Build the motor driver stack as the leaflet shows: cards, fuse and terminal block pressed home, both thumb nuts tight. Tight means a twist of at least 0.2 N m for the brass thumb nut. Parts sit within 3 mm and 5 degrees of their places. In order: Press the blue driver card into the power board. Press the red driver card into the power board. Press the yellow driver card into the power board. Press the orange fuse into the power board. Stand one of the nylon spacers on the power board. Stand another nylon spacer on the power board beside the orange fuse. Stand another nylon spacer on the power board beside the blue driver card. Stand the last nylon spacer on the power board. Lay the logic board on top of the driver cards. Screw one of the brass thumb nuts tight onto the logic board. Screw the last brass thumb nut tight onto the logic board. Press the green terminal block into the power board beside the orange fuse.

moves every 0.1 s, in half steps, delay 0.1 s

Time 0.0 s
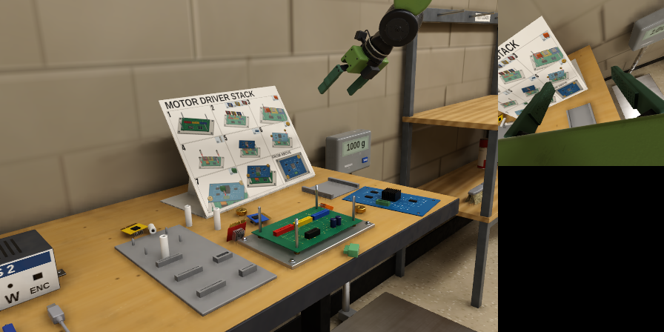C515 R559528540451565558582512556104e620396436

hold
B500497502
B500489509
B500478518
B500467527
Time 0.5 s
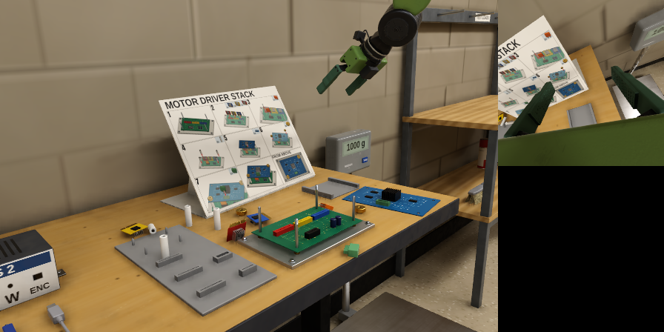C515 R557527539450565556581512558104e620396438

B499457534
B497449541
B495442546
B494438550
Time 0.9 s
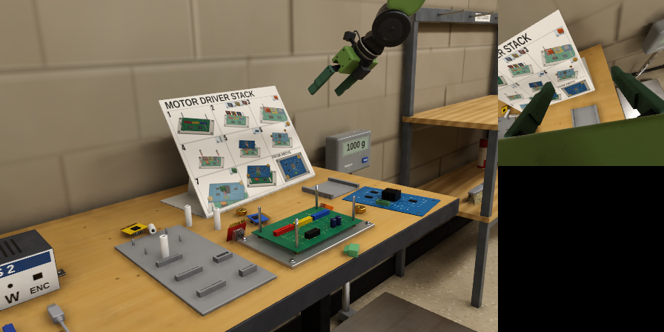C515 R549527537443565550573512567104e624396444

B491436552
B488436553
B486437552
B485442549
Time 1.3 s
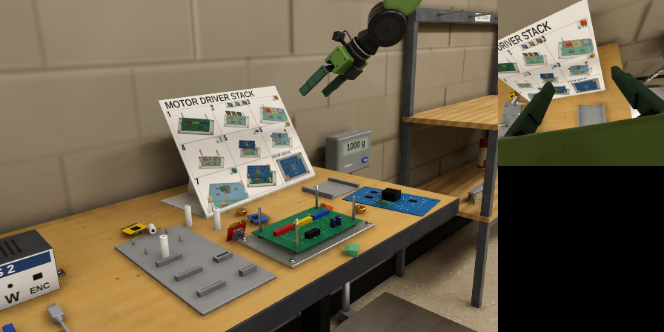C515 R541527531436565541562512577104e629396450

B484448544
B485456538
B486464531
B489474523
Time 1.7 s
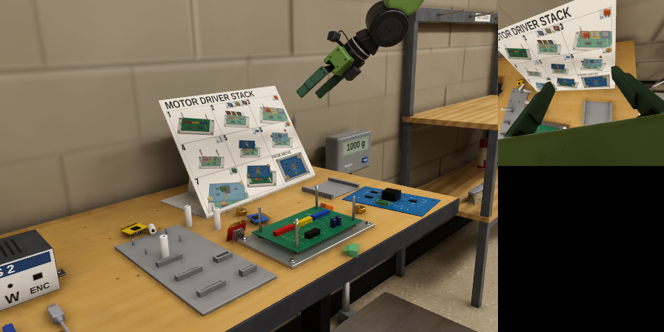C515 R538528523432566533553512584104e635396453

B493485514
hold
hold
hold
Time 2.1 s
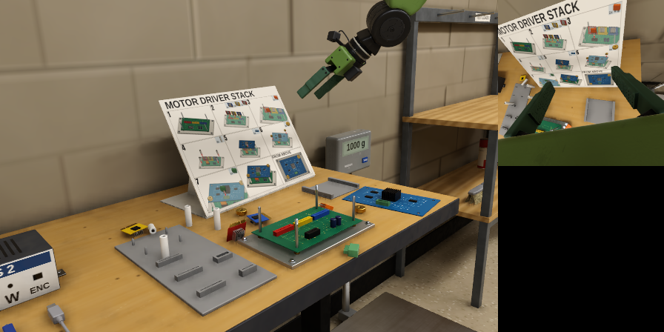C515 R537527520431565531551512585104e636396453

hold
hold
hold
R498502497496506501500
R495506493488512501497
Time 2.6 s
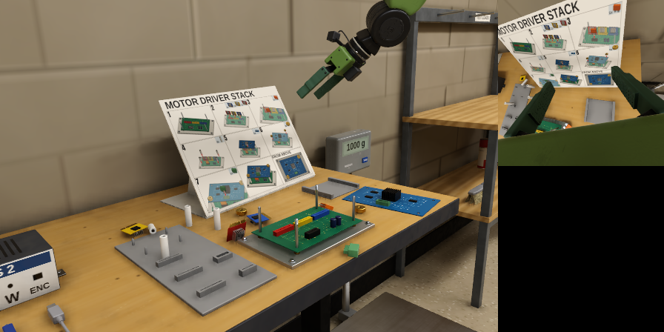C515 R537528520432566532552514584104e636396453

R491512487478522501500
R488516484471530501496
R485520476465542503500
R483524473461550503497
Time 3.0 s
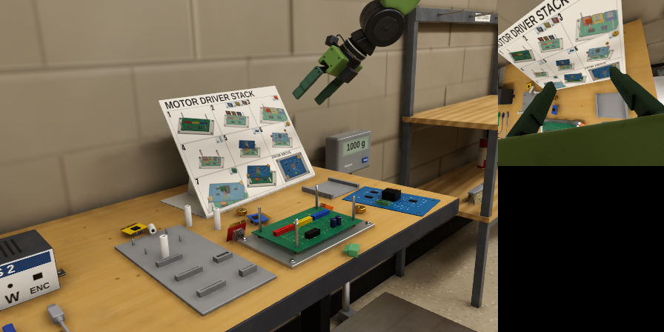C515 R535531517438571532568530567098e633397450

R479526471458554503500
R480526472460554502497
R484522474467548502500
R488516479475540503500
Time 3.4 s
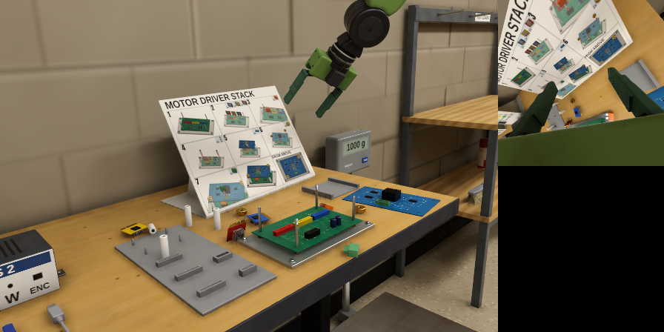C515 R531536511449579533586545526092e627399446

R490514483480536502500
R488516484480538502496
R487516482480542502500
R488518479480544502500
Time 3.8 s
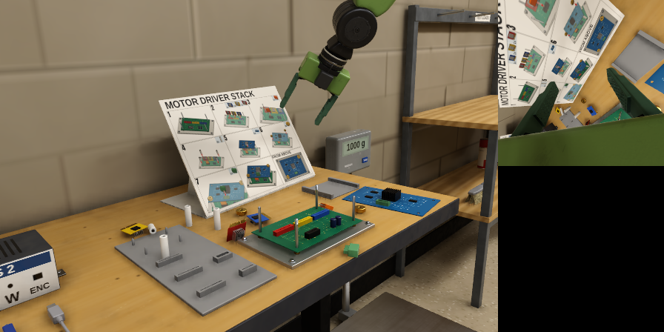C515 R529539507457584534587548493088e622401444

R487518478480546502496
R484522477479552505500
R483522473479558505497
R483522473481562504500
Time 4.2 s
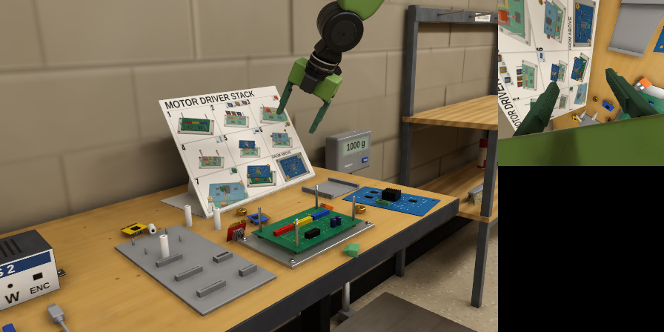C515 R526544502467588535575546454081e616405440

R481524469481564504500
R481528469482568506496
R479526471485570506500
R481524469487572506497
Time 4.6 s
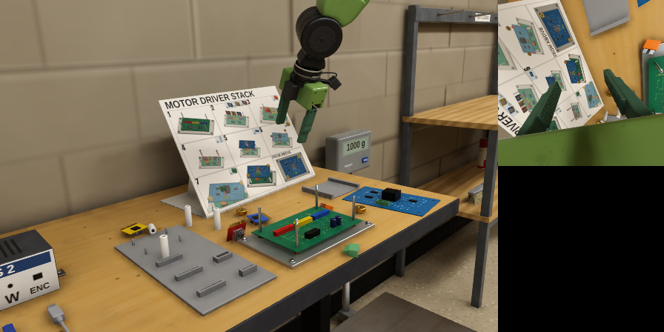C515 R522549496481592536541540418077e608410436

R481526469490574507500
R480526468493576507496
R480528468496576508500
R480528468497576507496
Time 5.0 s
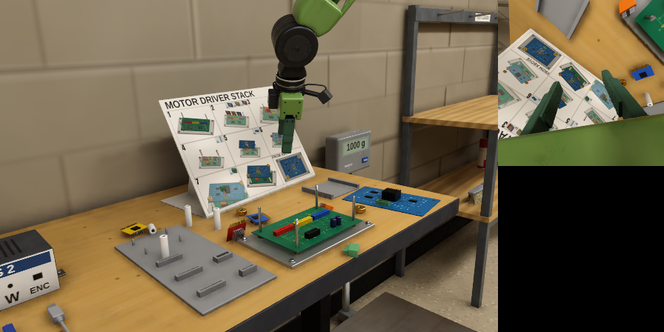C515 R517555489497593536489536407070e598418432

R480526468500578507500
R477526467506580508497
R478528466509580509500
R478526466510580507496
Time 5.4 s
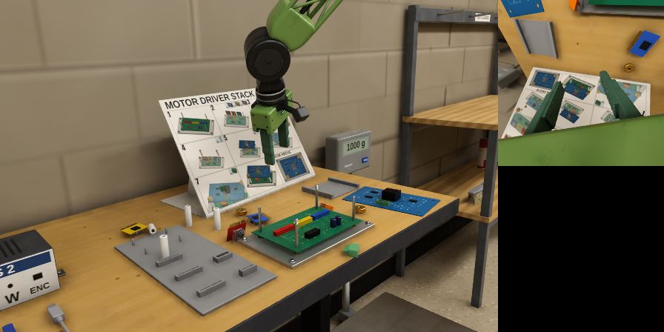C515 R513560482512592536438536431063e589428428

R480526468515580507500
R480528468519578509497
R478528466521576509500
R480526468523576508500
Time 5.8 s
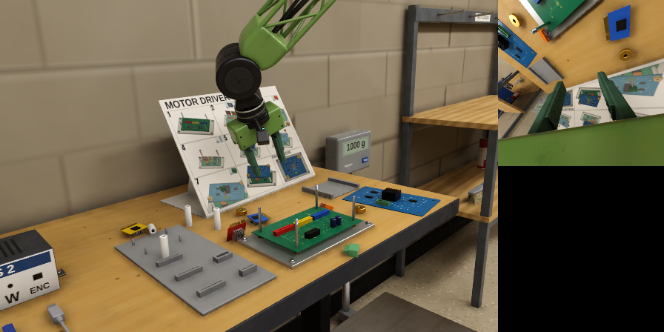C515 R509566475528589536409536481057e579440425

R478528466526576509500
R478526466529576509500
R480526468530574508500
R480528468533574508500
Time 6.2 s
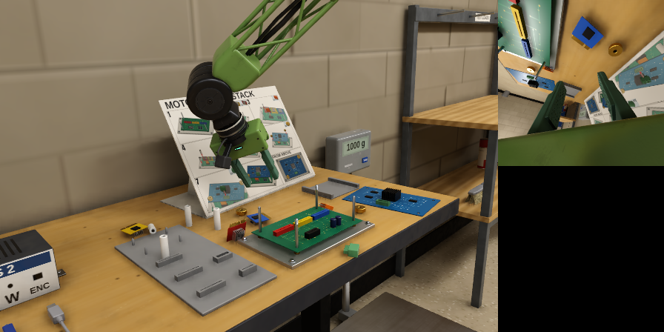C515 R504571468542584534413528540057e570454421

R480528468535572507500
R481526469536568506500
R486526473533556506500
R489526478527544503500
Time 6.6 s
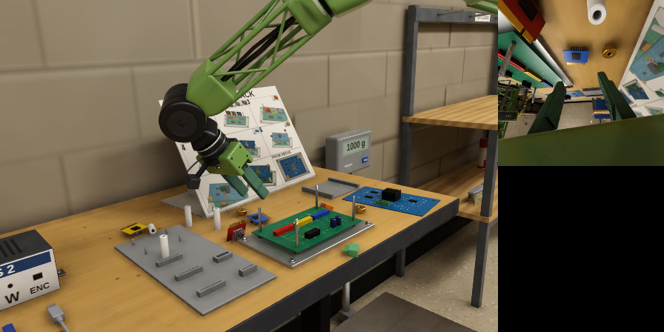C515 R500577461554578531442508581057e563468418

R496522488517528503500
R500522497508514501500
R503510500504506502500
R500510500
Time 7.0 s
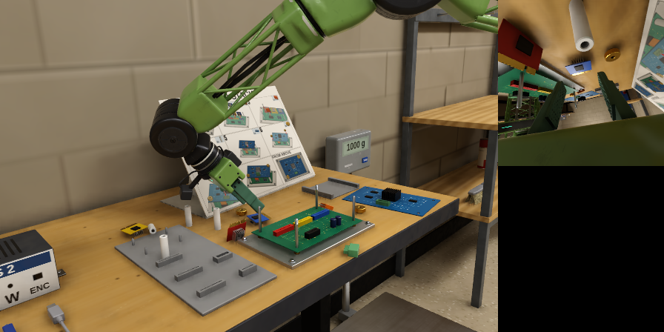C515 R500581460557577530454500589057e561474418

hold
hold
R501500502
hold
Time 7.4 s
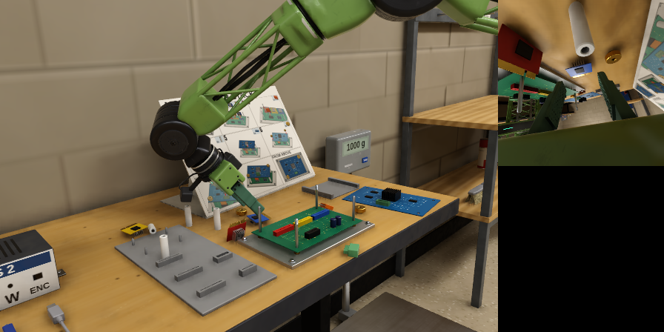C515 R500581460557577530454500589057e561474418

hold
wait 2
R504508502
R508520504
R511530505500500497500
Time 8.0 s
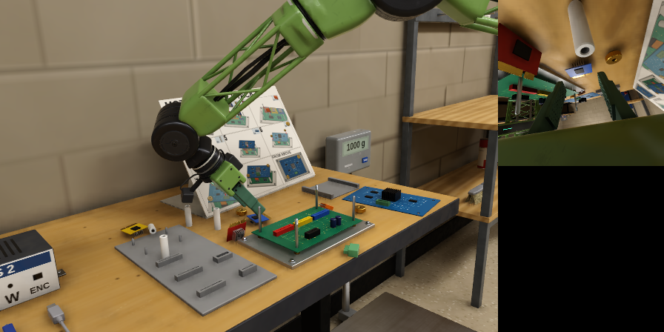C515 R501583460557577530454500589057e561475419

R512534506
R509526506
R505514504
R503506500
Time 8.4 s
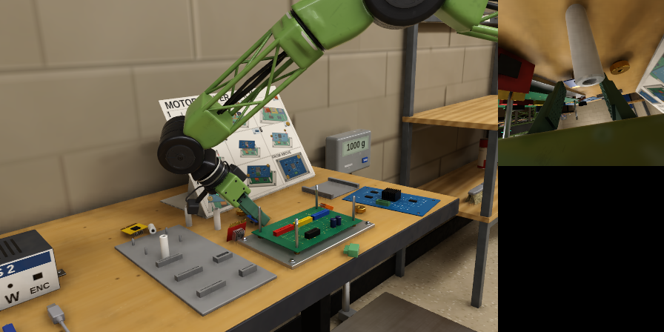C515 R503589461558576530454500589057e560477420

hold
R500500500
R499500498500500500460
R500500500500500500460
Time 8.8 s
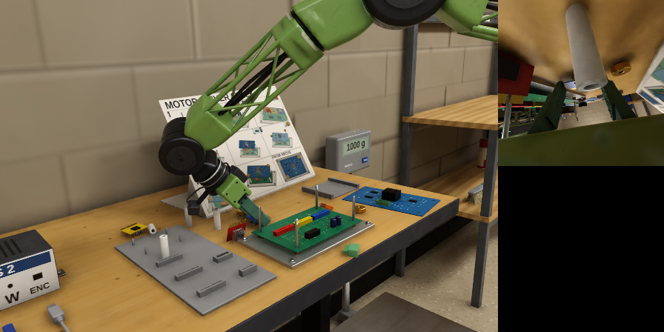C515 R503589461558576530454500589053e560478420

R500500500500500500460
R500500500500500500490
R500500500500500500490
R500500500500500500490
R500500500
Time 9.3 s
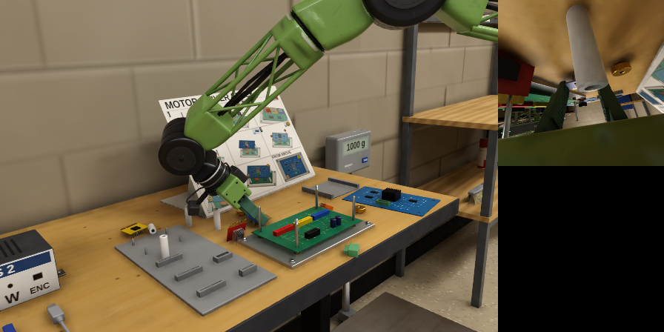C515 R503589461558576530454500589045e560478420

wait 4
R500492500
R500482500
R500464500
R500446500
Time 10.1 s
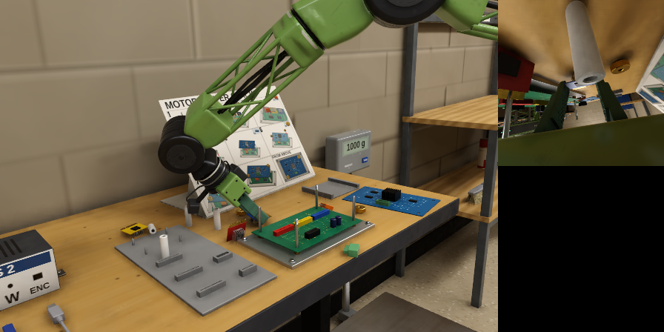C515 R503587461558576530454500589045e561475419

R499428498
R498420497498498501500
R495426486490492503500
R493440473480486502500
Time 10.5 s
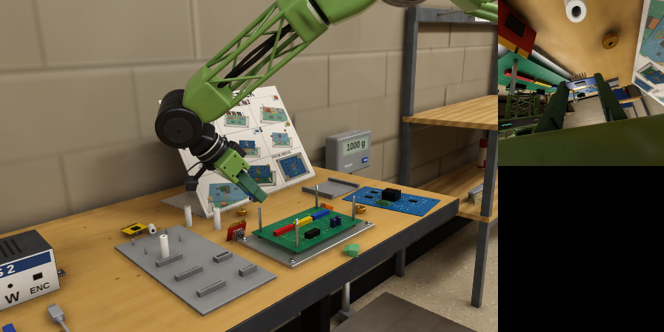C515 R502571461557577530453501588045e565464418

R486466453466476504500
R482490437454466508500
R478506425446458511500
R474516418442454512500
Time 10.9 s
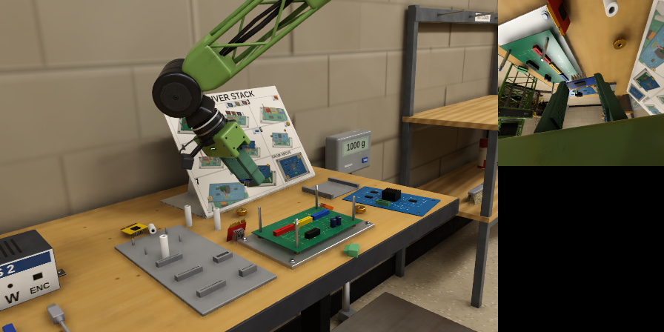C515 R499566450548586518435521573045e568455415

R473520414438454512500
R475518413438454512500
R475518413438454512500
R474518411438452512500
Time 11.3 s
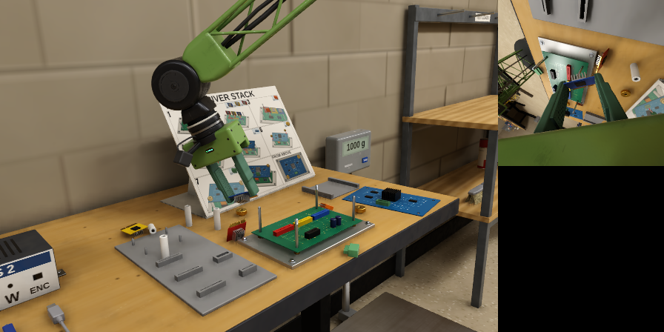C515 R494569431539592494414538533045e568455414

R475520413438452512500
R475516413438454512500
R475518413438454512500
R475518413436454511500
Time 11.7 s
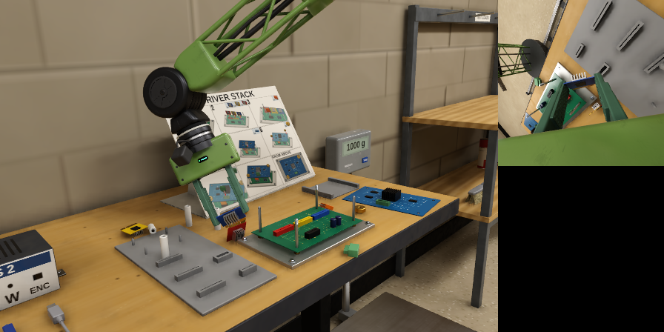C515 R489572413538587467407534484045e563464413

R477516416438454512500
R479516422442456512500
R485518434453464509500
R490520451463474507500
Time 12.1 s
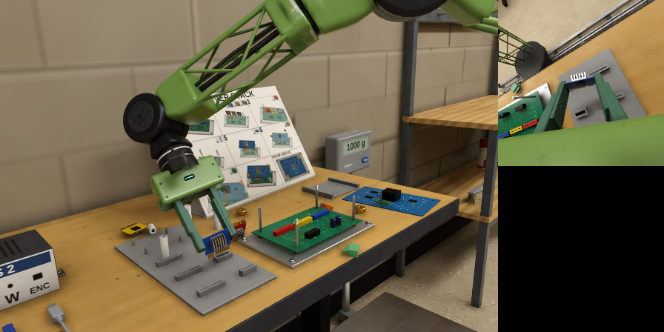C515 R484575395545572447418511444045e557481410

R494518470475484503500
R497518485488492501500
R499514496
R500508500498500501500
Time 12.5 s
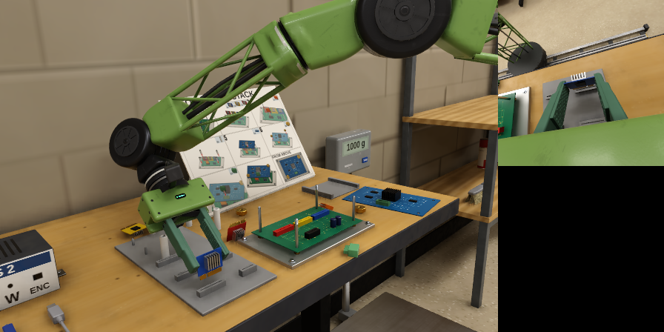C515 R483579390550565442424501435045e554489409

hold
hold
hold
hold
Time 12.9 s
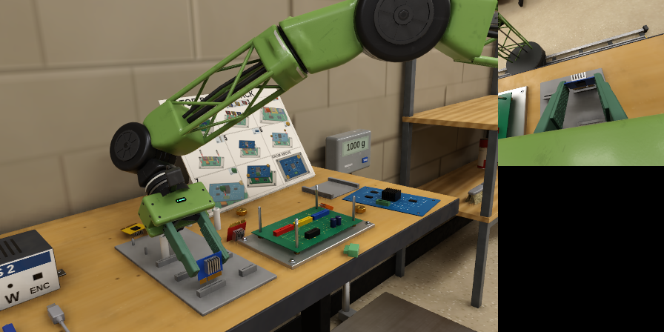C515 R483580390549565442424500435045e554490409

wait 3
R499506498
R500510497500498500500
R500512497
R500510500
R500510500
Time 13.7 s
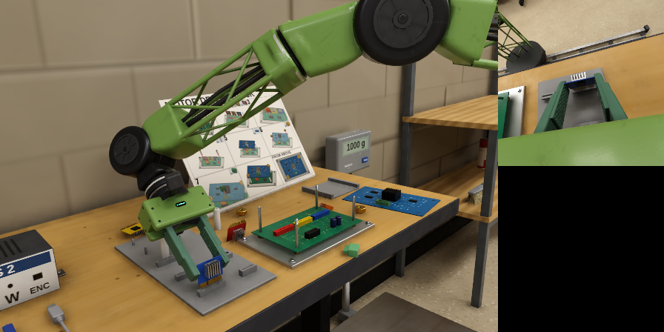C515 R483582389550564442424500435045e554492409

R500510500
R500508500
R500506500
R500504500
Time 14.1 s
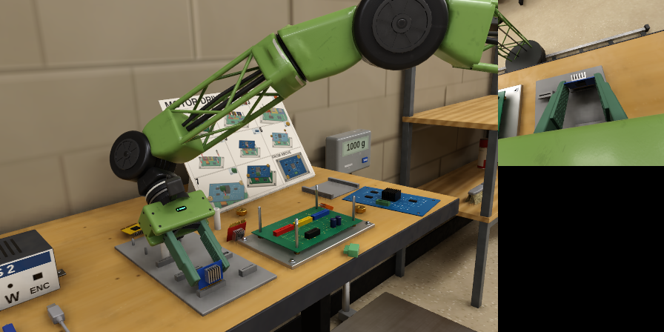C515 R483584389550565442424500435045e554493409

hold
hold
R500500500500500500510
R500500500500500500508
hold
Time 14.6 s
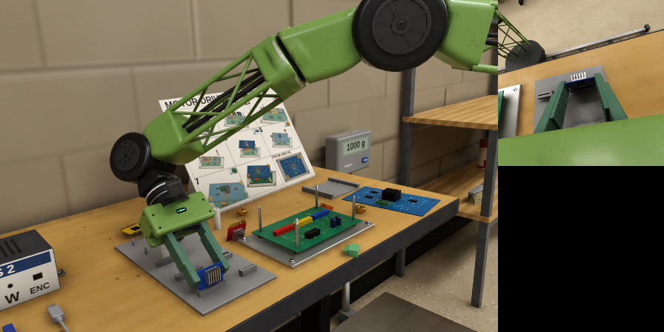C515 R483584389550564442424500435049e554493409

hold
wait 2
R498494501
R496488505
R493476507500502500500
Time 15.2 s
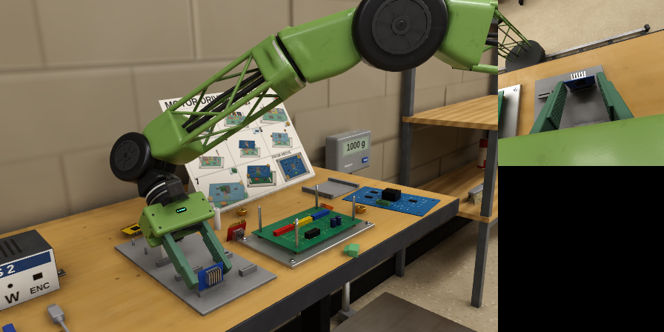C515 R482583390550564442424500435053e554493409

R493468507500506500497
R495464506500514500500
R495468503500526500495
R497478500500540500500
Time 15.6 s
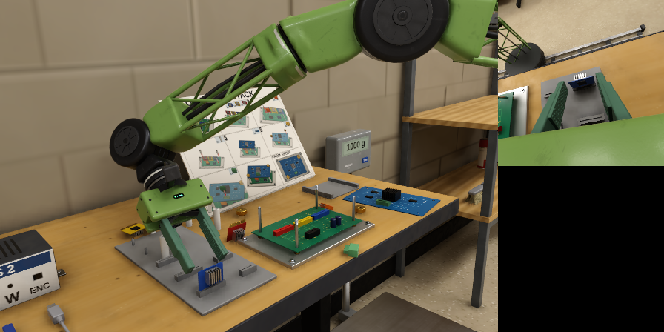C515 R481577391545565439420500441048e556486412

R499486496498554501495
R501494494498564501500
R499498496498568501495
R499500496498570501500
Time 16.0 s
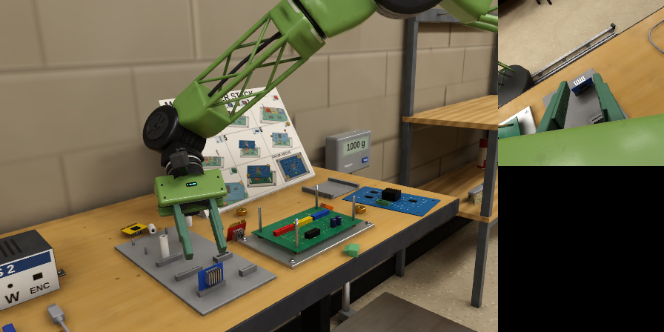C515 R481575390517564425403500477039e564466417

R499500498500574500496
R499500498500574500500
R500500500501572502497
R502504503500566500500
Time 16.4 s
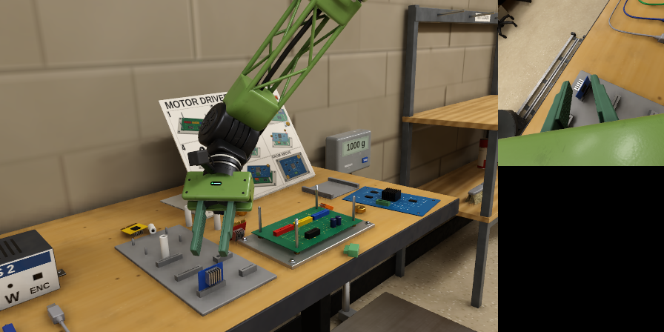C515 R481575389477563426404499529031e572448417

R505502504502562499500
R505504507502554499500
R506504505502544499500
R505506507502532499500
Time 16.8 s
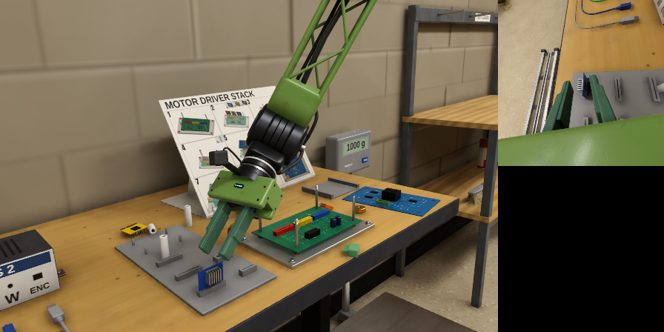C515 R481575390448563442425500567030e577438412

R504502502502520499500
R503500500502510499500
R500500500
hold
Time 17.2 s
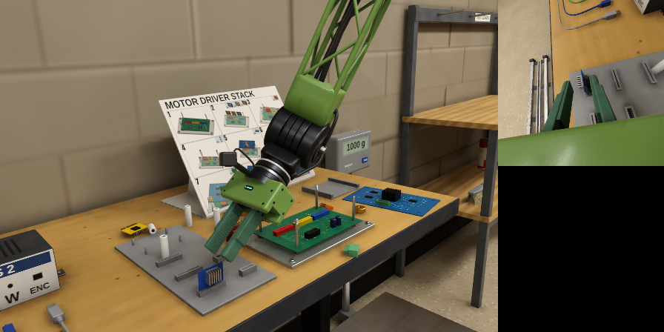C515 R482576391442564450435500576030e578436410

hold
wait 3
R498508497
R494516495
R490526493
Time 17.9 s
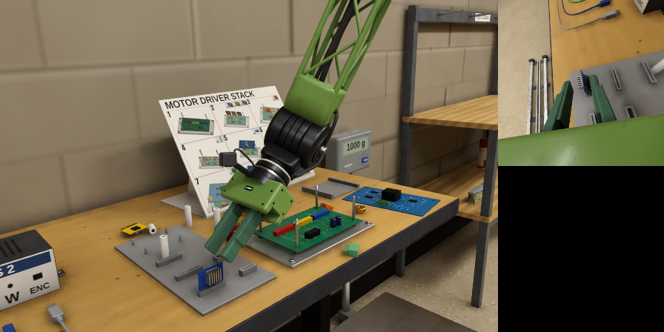C515 R482577391442564450435500576030e577438410

R487530489
R487532489
R490530490
R494520495
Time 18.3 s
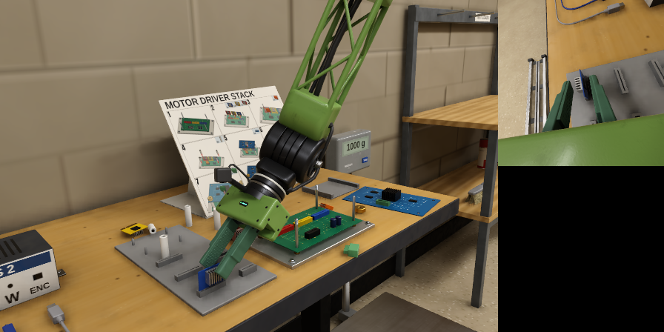C515 R479583388442564450435500576030e573443409

R496512498
hold
hold
R500500500500500500470
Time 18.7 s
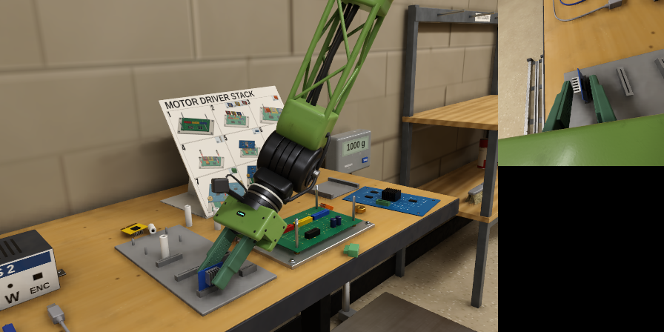C515 R479585388442564450435500576030e572444409

hold
hold
hold
hold
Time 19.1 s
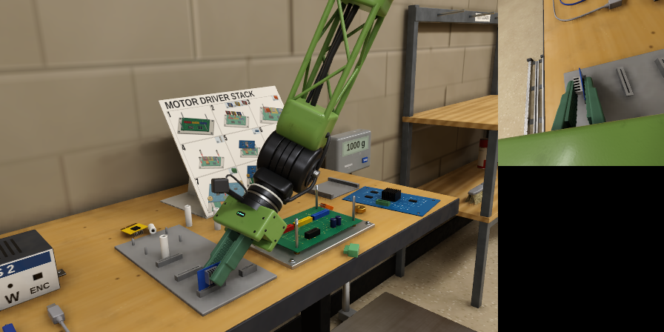C515 R479585388442564450435500576014e572444409

hold
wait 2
R500496500
R500490500
R502478499
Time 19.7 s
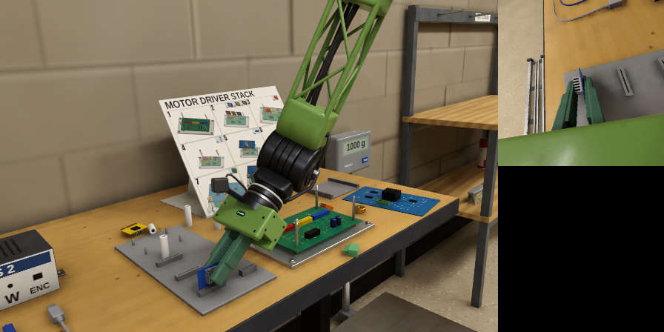C515 R479584388442564450435500576014e573444409

R504466502
R512458514
R524456530
R541464552
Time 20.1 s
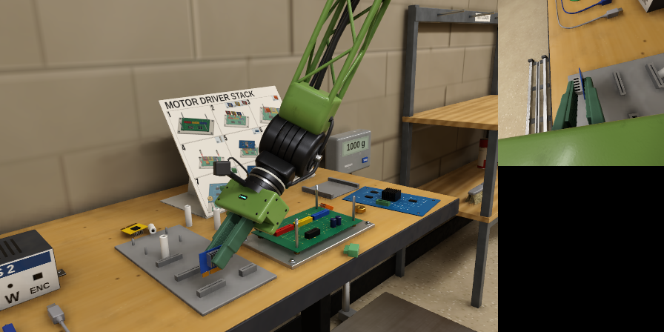C515 R481576391442564450435500576014e577437410

R558474572
R574488587
R583498596
R586502601
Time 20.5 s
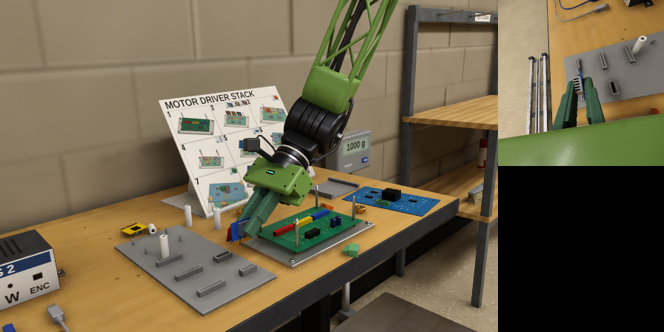C515 R496573408442564450435500576014e585430423

R586502601
R586502601
R588502600
R587504598
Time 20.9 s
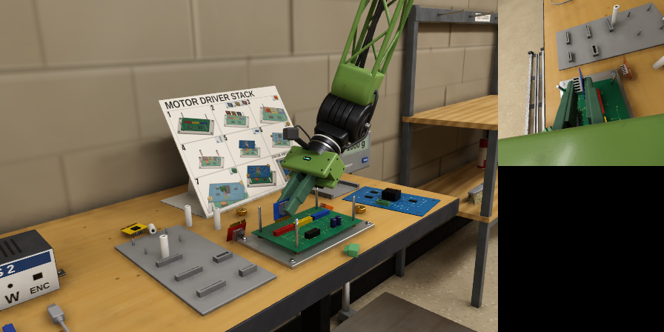C515 R515573430442564450435500576014e594427441

R580504593
R568508579
R553512561
R534516537
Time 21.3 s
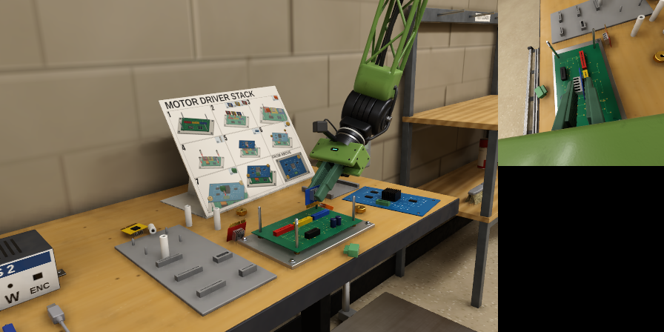C515 R529575447442564450435500576014e603427455

R518516519
R506512508
R501508502
hold
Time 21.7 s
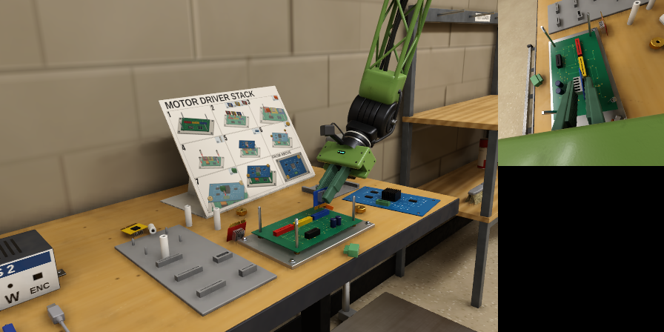C515 R532577449442564450435500576014e603429458

hold
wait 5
R500502500
R498504501
R497508500
